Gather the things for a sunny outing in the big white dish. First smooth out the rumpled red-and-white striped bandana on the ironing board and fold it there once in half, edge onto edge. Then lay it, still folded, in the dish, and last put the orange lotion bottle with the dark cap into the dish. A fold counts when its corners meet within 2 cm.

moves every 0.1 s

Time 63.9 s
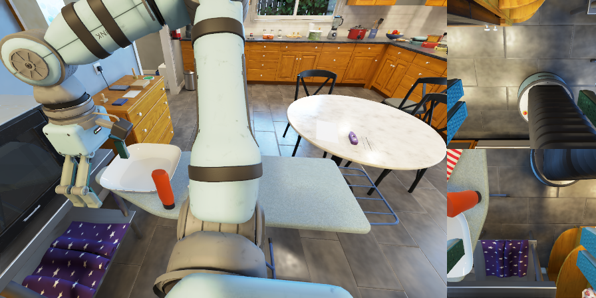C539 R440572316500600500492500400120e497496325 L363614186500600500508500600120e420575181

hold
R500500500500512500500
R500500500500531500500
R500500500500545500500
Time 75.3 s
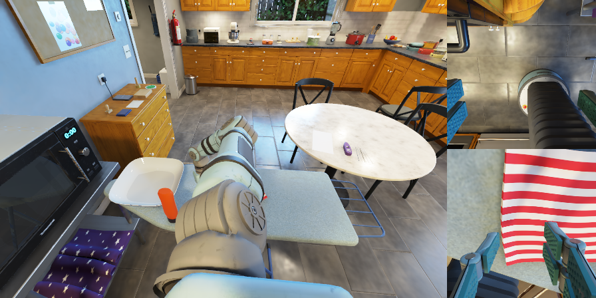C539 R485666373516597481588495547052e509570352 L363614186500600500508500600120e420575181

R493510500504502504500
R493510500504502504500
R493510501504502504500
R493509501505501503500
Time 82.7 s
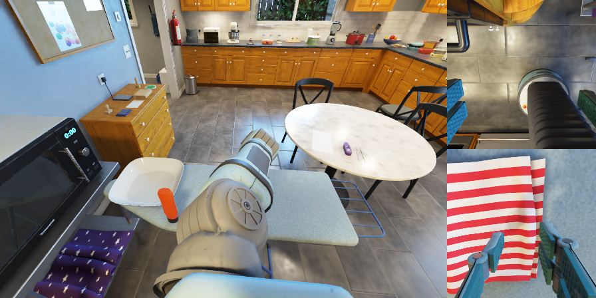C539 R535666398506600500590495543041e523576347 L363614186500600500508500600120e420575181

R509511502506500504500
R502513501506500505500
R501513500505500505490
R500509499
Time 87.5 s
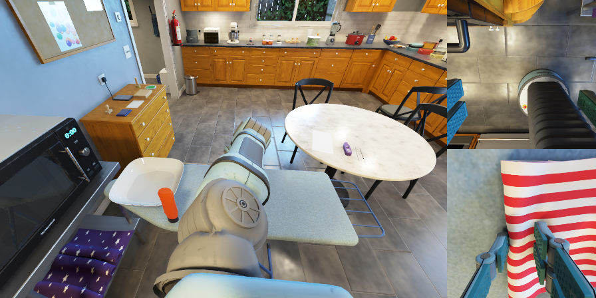C539 R514672388509600496590494543027e518570351 L363614186500600500508500600120e420575181

R504500502500500504490
R504501501500500505500
R504501501500500506490
R504501501500500506500
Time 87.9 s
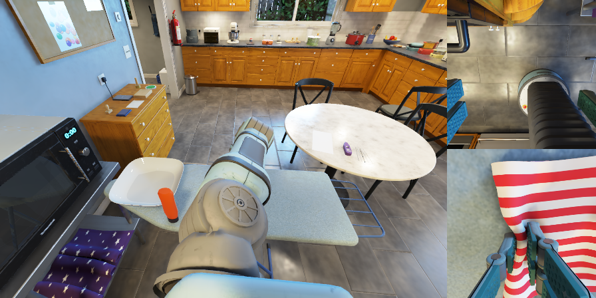C539 R516671389502600497590499543012e519570351 L363614186500600500508500600120e420575181

R504500501500500507494
R504500501500500507494
R503501502500500507500
R502501501
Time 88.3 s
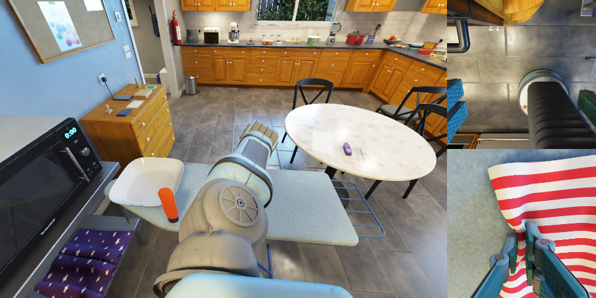C539 R517671390493600497590508543008e522571349 L363614186500600500508500600120e420575181

hold
hold
hold
R499488500493500502500
R496474499487500504500
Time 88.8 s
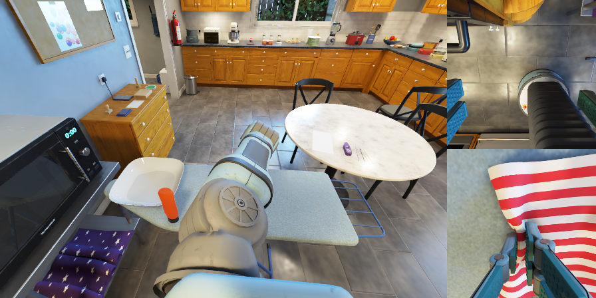C539 R518670389492599493590510543008e522572349 L363614186500600500508500600120e420575181

R490465499485501503500
R486465498486503501500
R488475498490502501500
R494490497
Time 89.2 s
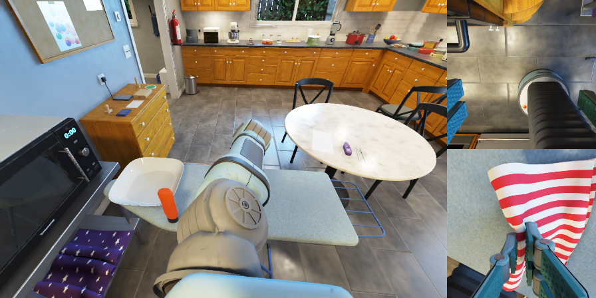C539 R513657389489597477591520538007e517572350 L363614186500600500508500600120e420575181

hold
hold
hold
hold
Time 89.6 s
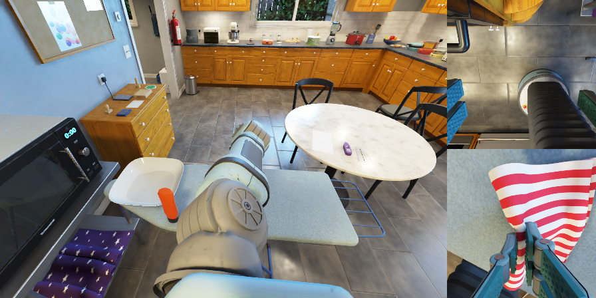C539 R513657389488596475590521538007e517572350 L363614186500600500508500600120e420575181

hold
R480497506501504500500
R461494512502507500500
R451492515502508500500
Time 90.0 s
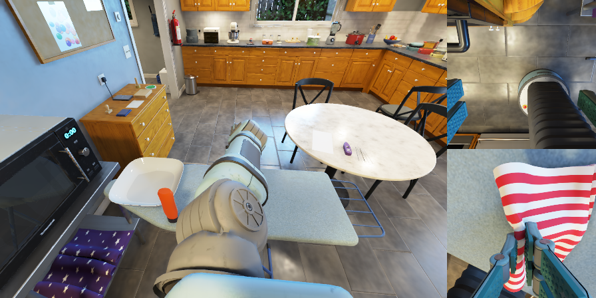C539 R505656391487596477592520533007e514572351 L363614186500600500508500600120e420575181

R451493515503509500500
R450495513504510500500
R450496510504510500500
R450496508504510501500
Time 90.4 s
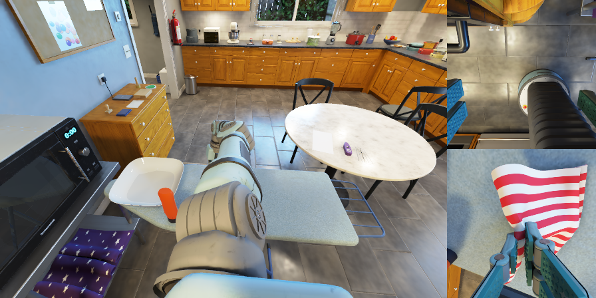C539 R485654396486597483596518522007e507574352 L363614186500600500508500600120e420575181

R449494507505510502500
R450492506505511502500
R450490505505511502500
R449492503505512503500
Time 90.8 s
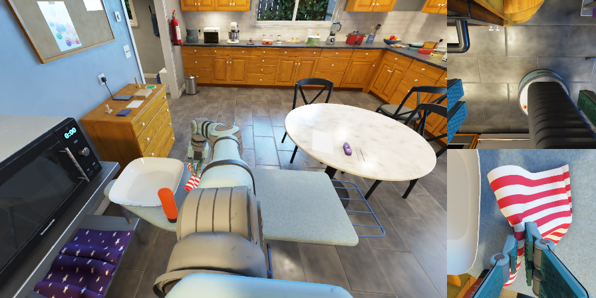C539 R465650398483598491598518508007e500576352 L363614186500600500508500600120e420575181

R448495502505512504500
R449501502504511506500
R450506502504509508500
R453511501505506510500
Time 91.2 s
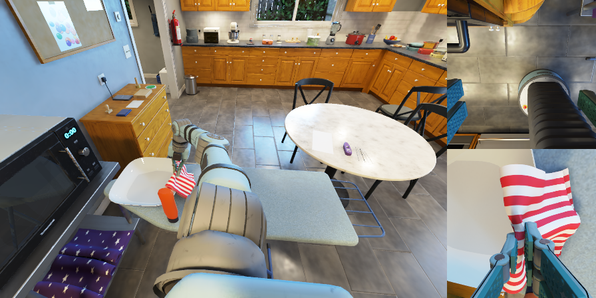C539 R444650399476597500597524495007e490582349 L363614186500600500508500600120e420576181

R455514501505505512500
R459516501506504513500
R460518501507504513500
R463519502508505513500
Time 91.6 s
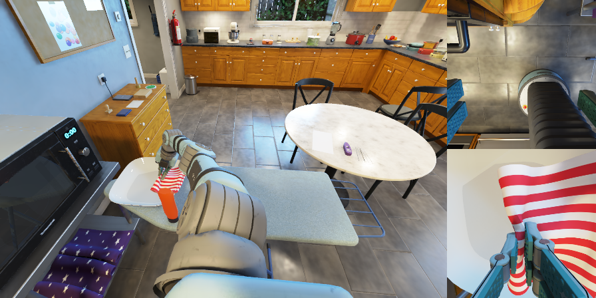C539 R427656399461592508591540491007e480587345 L363614186500600500508500600120e420576181

R465518503509507513500
R471517503510508511500
R474515502510508509500
R477513501510507507500
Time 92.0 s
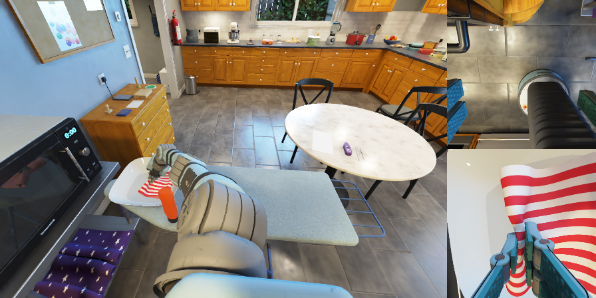C539 R414663400449583523583555488007e474592340 L363614186500600500508500600120e420575181

R479510501509507507519
R487506500506504504500
R496503500503502502500
hold
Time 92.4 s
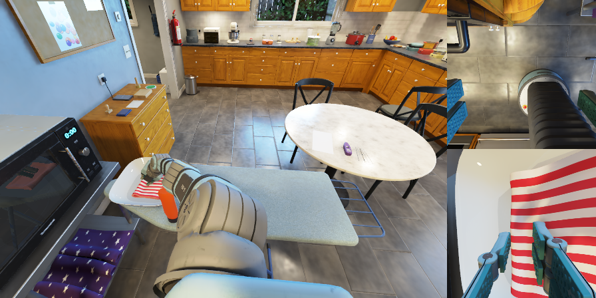C539 R408665400446577533579561488026e471595336 L363614186500600500508500600120e420575181

R501501500501500500517
R497496500501499499500
R492491500502498497527
R489489500503498497500
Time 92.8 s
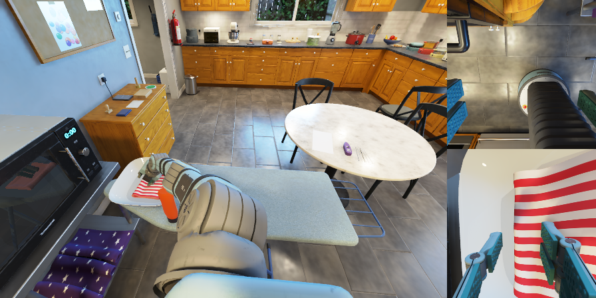C539 R406663400446578534580559490051e470595336 L363614186500600500508500600120e420575181

R489487500502498497515
R492479501499497496500
R495470502497497495505
R498466502496497495500
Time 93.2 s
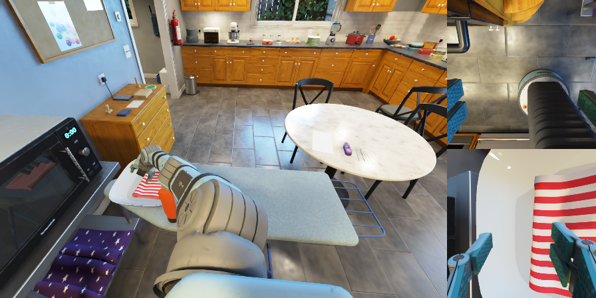C539 R403655400450580532583555493071e469591338 L363614186500600500508500600120e420575181

R501468501495497495500
R502479500
R501492500
hold
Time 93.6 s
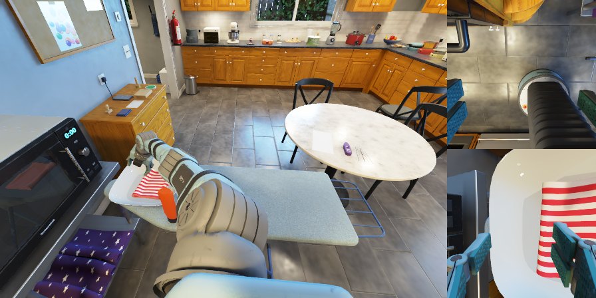C539 R403646401453584527586551493071e469587340 L363614186500600500508500600120e420575181

hold
R505495495500493497500
R511490490500486494500
R514488487500483492500
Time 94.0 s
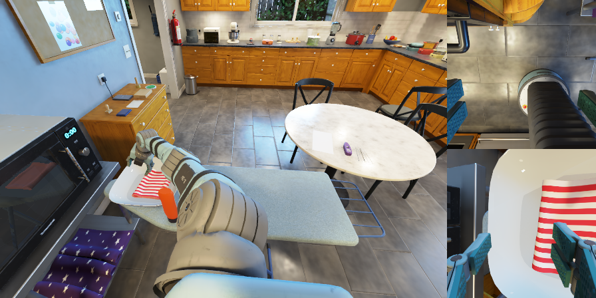C539 R405645399454586523588547501071e472587341 L363614186500600500508500600120e420575181

R515488485500482492500
R514489484499482492500
R514489483499483492503
R514488483499483492500
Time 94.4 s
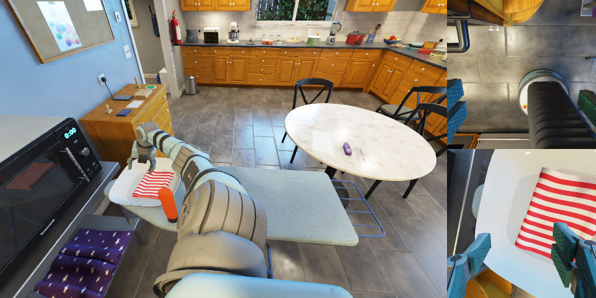C539 R410640393460591513590537523073e478587344 L363614186500600500508500600120e420575181

R515487483499482492500
R516488482499482492500
R517488482499482492500
R517488481499483492500
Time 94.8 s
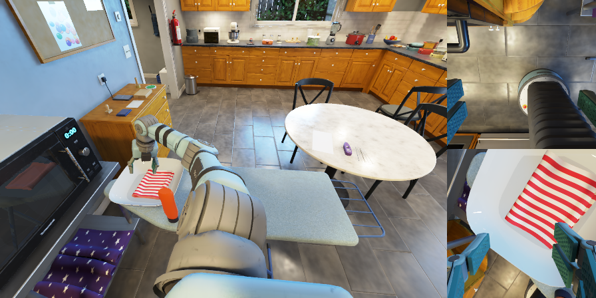C539 R417635386468595505585527545074e483584347 L363614186500600500508500600120e420575181

R517488481499482492500
R516487481499482492500
R516487481499482492503
R517488480499483492500
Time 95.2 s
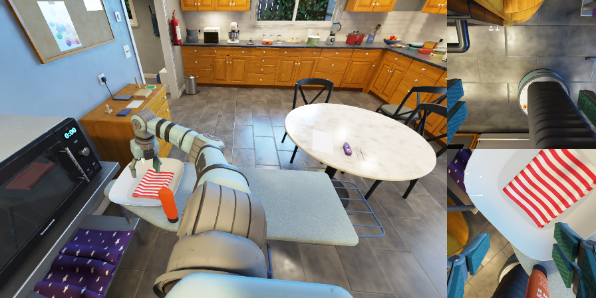C539 R423629378478597499574518565074e488581349 L363614186500600500508500600120e420575181

R518489481499483492500
R518489480499482492500
R517489480499482492500
R517490480499482492500
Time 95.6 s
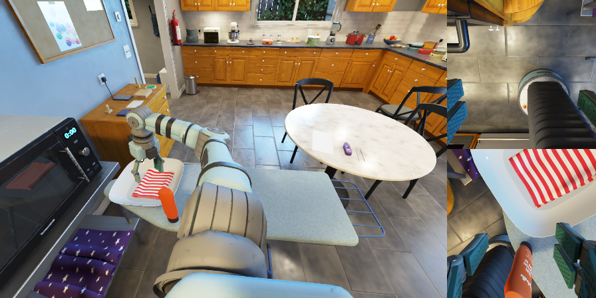C539 R430625371489599496558510581077e492577351 L363614186500600500508500600120e420575181

R518491481499483491500
R518491481499483491500
R519492482499483491503
R519496482498483491500
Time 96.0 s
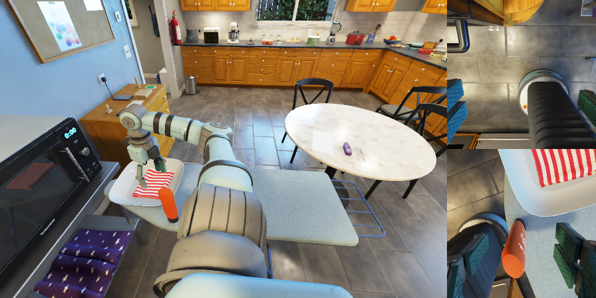C539 R437621363501600495537504593079e494573352 L363614186500600500508500600120e420575181

R519501482498483491500
R519502483498483490500
R519502485499484491500
R513501490499490494500
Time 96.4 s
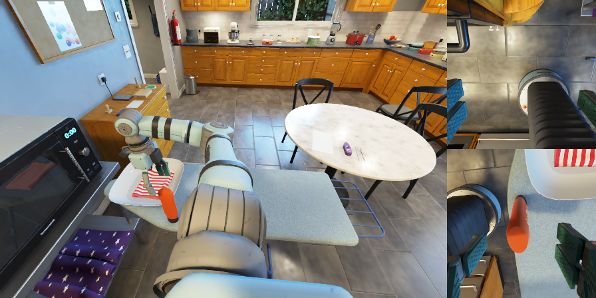C539 R444622356514599497515501599080e495573352 L363614186500600500508500600120e420575181

hold
hold
hold
R501513500500500499500
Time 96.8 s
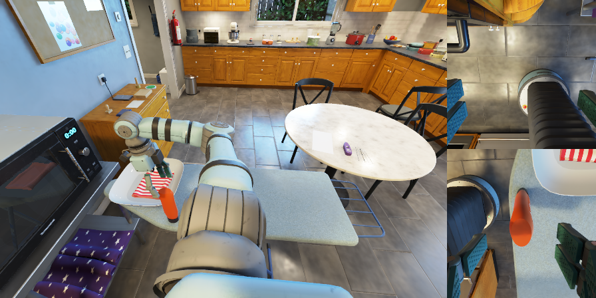C539 R445622355517599496512502599080e495573352 L363614186500600500508500600120e420575181

R501526499501499499500
R502533499
R503532499501499500500
R504531499501499499500
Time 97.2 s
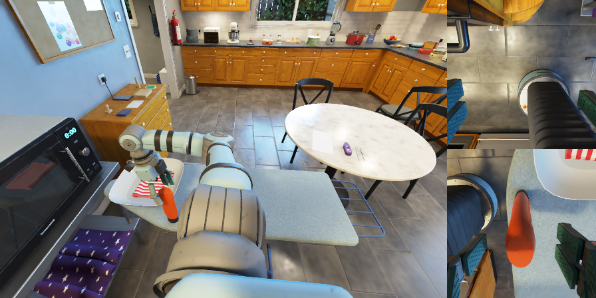C539 R446634355518598497511501599080e495581350 L363614186500600500508500600120e420575181

R504529498502499499500
R503518498
R502507499501499500500
hold
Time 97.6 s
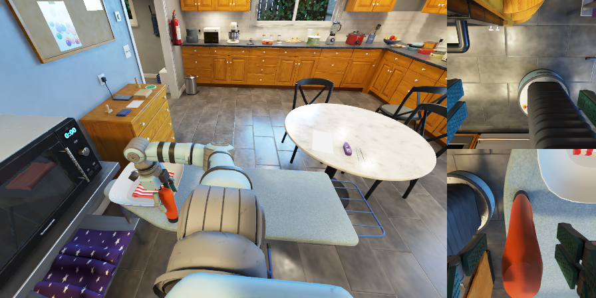C539 R447642355519598499510500600080e496587348 L363614186500600500508500600120e420575181

R500500500500500500460
R500500499500500500460
R500500500500500500460
R500500500500500500460
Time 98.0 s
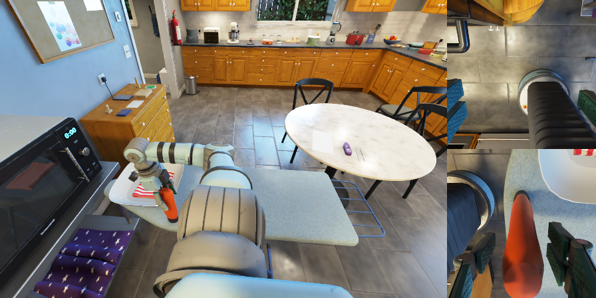C539 R447642355519598499509499600051e496587348 L363614186500600500508500600120e420575181

R500499500500500500476
hold
hold
R500499500500500501493
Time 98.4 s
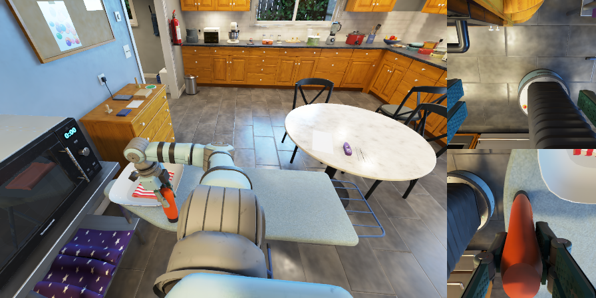C539 R447642355519598499509500600032e496587347 L363614186500600500508500600120e420575181

R500499499500500501504
R500500499500500500500
hold
hold
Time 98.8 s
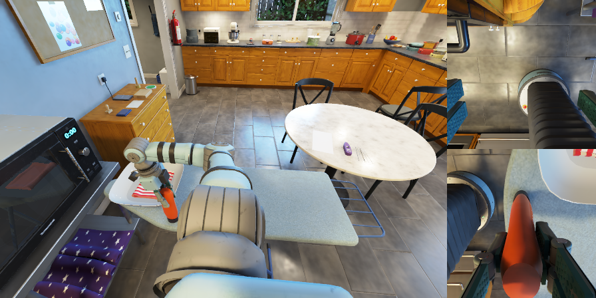C539 R447642355519598499509499600032e496587348 L363614186500600500508500600120e420575181

hold
R500490501500494500500
R499480501500488501500
R499474501500485501500
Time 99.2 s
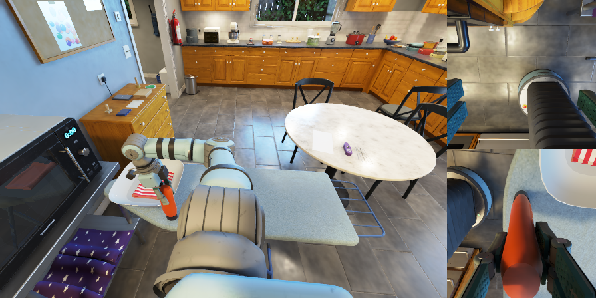C539 R447637355518598501499499600032e496584349 L363614186500600500508500600120e420575181

R500474500500485500500
R501475499500484499500
R502478499500486499500
R502485500499491499500
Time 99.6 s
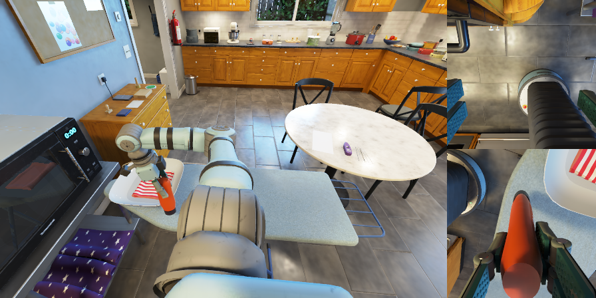C539 R447628355518598505478499598032e497576352 L363614186500600500508500600120e420575181

R501494500
hold
hold
R497496504501492501500
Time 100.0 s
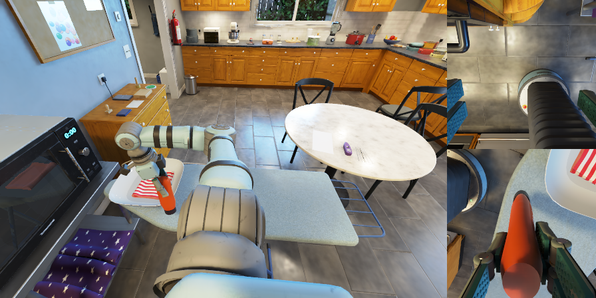C539 R447627355519598505476500597032e497575352 L363614186500600500508500600120e420575181

R494493509501485502500
R492491511500482502500
R492491512500481501500
R492491512501481501500
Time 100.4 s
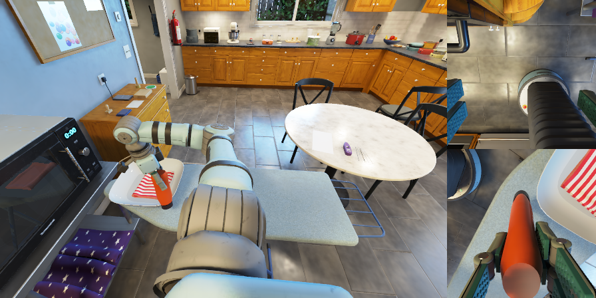C539 R444624360515599509451499587032e495575352 L363614186500600500508500600120e420575181

R492492513502481501500
R489494516502482502500
R486496519501482502500
R485497521501482502500
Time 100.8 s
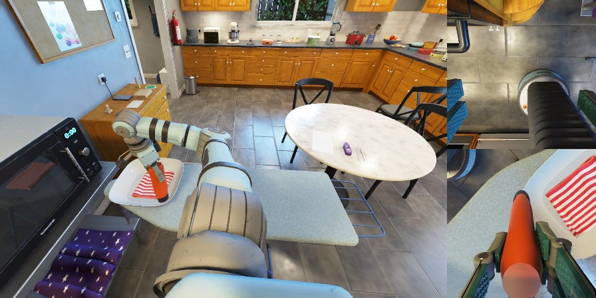C539 R439622367510599512430498571032e492577351 L363614186500600500508500600120e420575181

R485498521502481502500
R485498520503482501500
R484498520503482501500
R482497523503482501500
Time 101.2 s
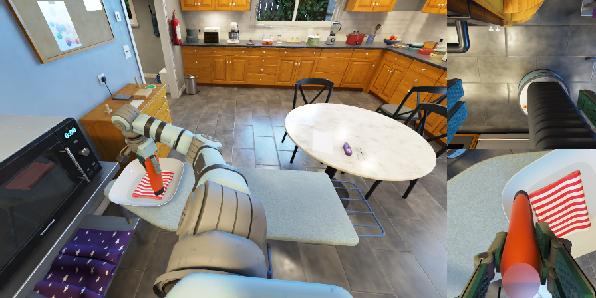C539 R433621376505599516414496551032e486581349 L363614186500600500508500600120e420575181

R480497525503482502500
R480498524503482501500
R481500521503481500500
R481505519503481499500
